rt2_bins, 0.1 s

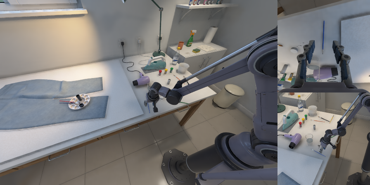R 429 229 819, 26 -7 -96, 24 97 0, 48. Camera 75 452 1386, 64 -24 -73, -35 -94 0

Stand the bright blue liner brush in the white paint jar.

0 128 128 127 128 128 128 139
